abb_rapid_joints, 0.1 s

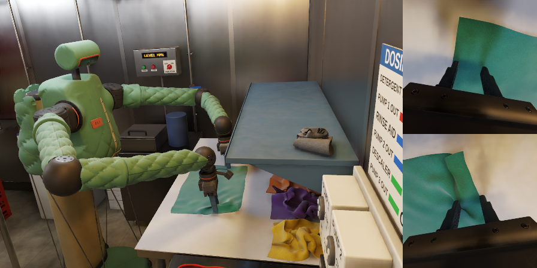R joints 89 51 -101 106 -100 73 -133, 786 -251 929, 14 3 -99, 17 -99 0, 40. L joints 78 40 -87 107 74 -86 71, 765 118 933, 10 1 -99, 7 -100 0, 46. Torso joints 704. Base. Camera 1104 -1337 1646, -29 89 -34, 96 28 -8
T_ROB_R: MoveAbsJ [89.1,50.9,-100.9,106.1,-100.3,73.2,-132.6], vmax, fine, tool0;
T_ROB_R: g_MoveTo 40.5;
T_ROB_L: MoveAbsJ [78.3,39.9,-86.7,106.5,74.1,-86.2,71.0], vmax, fine, tool0;
T_ROB_L: g_MoveTo 46.4;
Set_torso [704.1];
Set_base [0.0,0.0,0.0];

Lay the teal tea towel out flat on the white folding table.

T_ROB_R: MoveAbsJ [88.5,50.8,-101.1,106.2,-101.0,72.6,-132.3], vmax, fine, tool0;
T_ROB_L: MoveAbsJ [77.5,40.0,-87.0,105.7,73.2,-85.3,70.3], vmax, fine, tool0;
Set_base [-0.2,0.0,0.0];
